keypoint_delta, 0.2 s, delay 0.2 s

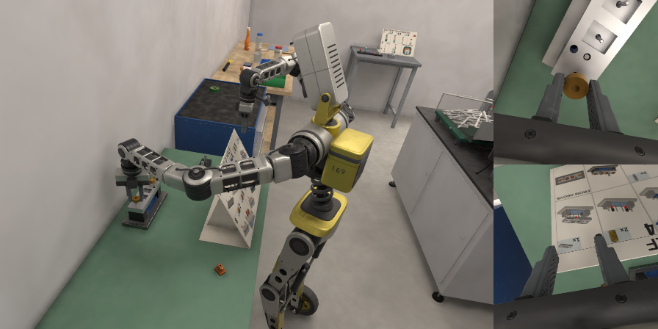R 49 608 1201, 0 100 0, -14 0 -99, 44. L -333 789 920, 0 100 1, 99 0 17, 28. Base. Camera 910, 5 55 83, 100 -9 0

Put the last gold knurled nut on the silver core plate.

R500500500 L500502499490500496510500499 B500500500
